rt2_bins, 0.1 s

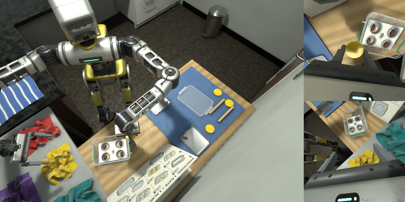R 511 -226 199, -1 71 -71, 100 1 0, 110. L 485 148 134, 0 0 -100, 1 -100 0, 52. Base. Camera 725 230 960, -45 6 -89, 15 99 -1

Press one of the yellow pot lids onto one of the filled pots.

0 128 128 128 128 128 128 0 135 113 129 128 128 128 158 128 128 128
